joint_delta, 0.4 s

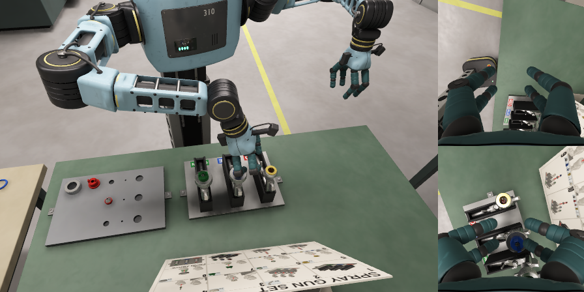R joints 97 28 -100 98 -90 60 -78, 506 6 175, 20 33 -92, 86 -52 0, 36, tips 19 -26 111, 19 26 111, -19 26 111, -19 -26 111. L joints 61 96 -54 121 -85 90 21, 380 400 216, 9 -1 -100, 99 -9 9, 49, tips 19 33 131, 19 -33 131, -19 -33 131, -19 33 131. Torso joints 769. Base. Camera 830 -237 715, -59 26 -77, 40 92 1

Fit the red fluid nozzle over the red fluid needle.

R537708462672493527510501t500500500i500500500m500500500 L499500498500498498499501t500501500i500499500m500499500r500500500 T501 B500500500
